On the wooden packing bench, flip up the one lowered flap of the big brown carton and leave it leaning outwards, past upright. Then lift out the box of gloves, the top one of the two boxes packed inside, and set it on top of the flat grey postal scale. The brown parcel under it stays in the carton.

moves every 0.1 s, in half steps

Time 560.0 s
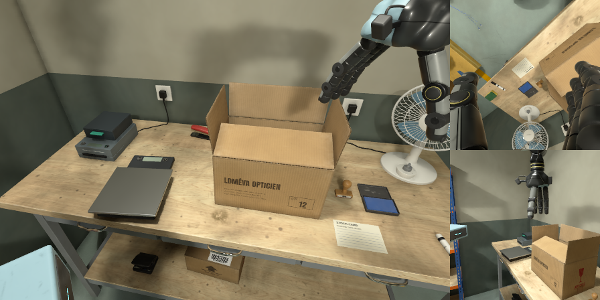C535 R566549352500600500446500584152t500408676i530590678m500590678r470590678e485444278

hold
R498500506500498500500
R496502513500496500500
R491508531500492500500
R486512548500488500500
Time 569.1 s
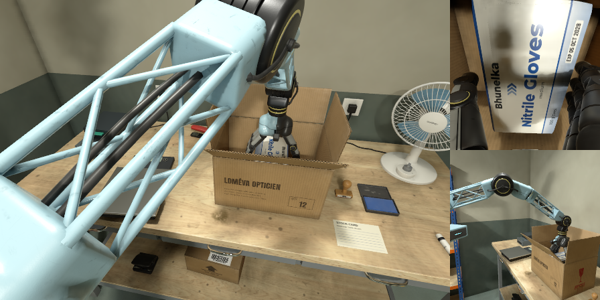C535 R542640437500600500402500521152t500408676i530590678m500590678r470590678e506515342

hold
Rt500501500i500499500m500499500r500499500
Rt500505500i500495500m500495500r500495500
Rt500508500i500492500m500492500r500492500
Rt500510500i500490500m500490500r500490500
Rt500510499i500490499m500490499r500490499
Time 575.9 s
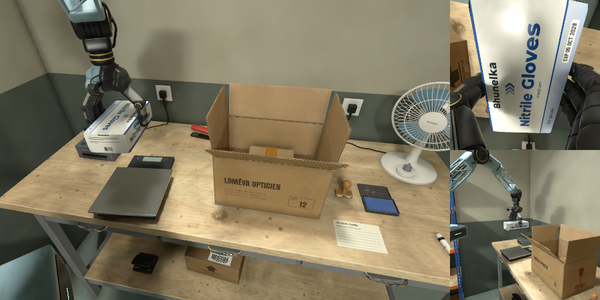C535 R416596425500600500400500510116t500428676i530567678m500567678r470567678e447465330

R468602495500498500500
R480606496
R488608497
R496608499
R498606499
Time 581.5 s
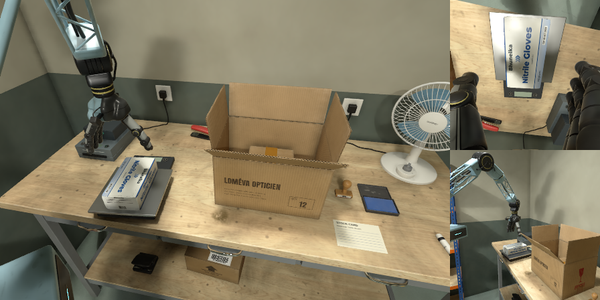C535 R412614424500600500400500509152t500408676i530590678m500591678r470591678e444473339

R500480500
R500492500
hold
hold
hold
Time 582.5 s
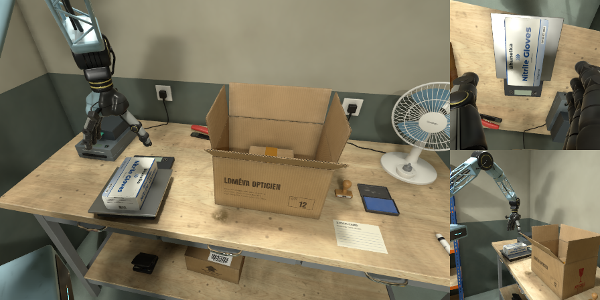C535 R412612424500600500400500509152t500408676i530590678m500591678r470591678e445472338

done
